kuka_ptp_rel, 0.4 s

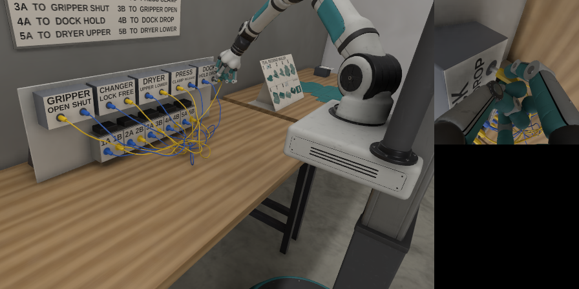R joints 29 46 79 -148 -39 -15, 731 -284 232, 46 11 -88, -73 61 -30, 30, tips 0 29 98, 10 -5 145, 16 22 108, -10 8 146, 15 5 119. Torso joints 784. Base. Camera -81 857 593, 51 -74 -45, -80 -60 9

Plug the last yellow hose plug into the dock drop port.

PTP_REL {A1 -0.49, A2 1.41, A3 -2.60, A4 -0.97, A5 -0.83, A6 1.58}
GRIP(15.0)
